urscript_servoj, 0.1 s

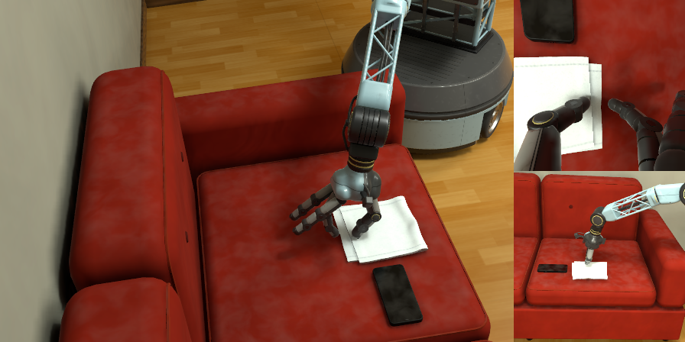R joints -16 75 6 45 -17 46 74, 1008 283 398, 29 -2 -96, 65 -73 21, 31, tips 0 -28 176, 30 125 157, 0 26 178, -30 124 157. Torso joints 123. Camera 1915 838 1551, -55 -50 -67, -61 79 -9
servoj([-0.2820, 1.3084, 0.1085, 0.7774, -0.2936, 0.8044, 1.2991])
rq_move(203)
set_thumb([0.000, -0.028, 0.176])
set_index([0.030, 0.125, 0.157])
set_middle([0.000, 0.026, 0.178])
set_ring([-0.030, 0.124, 0.157])
set_torso([0.123])

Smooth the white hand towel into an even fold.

servoj([-0.2796, 1.3102, 0.1091, 0.7741, -0.2933, 0.8055, 1.2959])
set_thumb([0.000, -0.029, 0.176])
set_index([0.030, 0.124, 0.157])
set_ring([-0.030, 0.125, 0.158])
